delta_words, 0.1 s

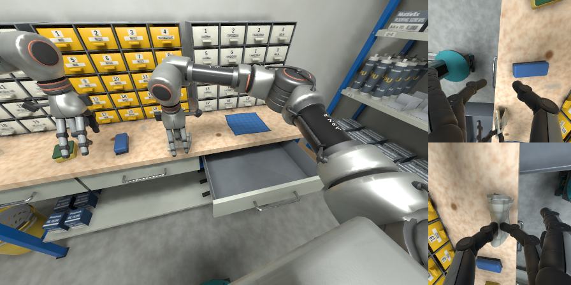R -145 356 452, -8 95 29, 23 30 -93, 0, tips 0 -10 146, 23 78 145, 0 7 146, -23 86 142. L -407 295 373, 0 100 0, -24 0 97, 46, tips 0 33 145, 23 -102 129, 0 -31 147, -23 -103 129. Base. Camera 1309, 0 66 75, 100 0 0

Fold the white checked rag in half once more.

R right 3 down 5 near 13 tipnear 6 tipright 1 close 1t500513494i500500500m500485494r500503498 L right 0 open 1t500500500i500500500m500500500r500501500 B500500500
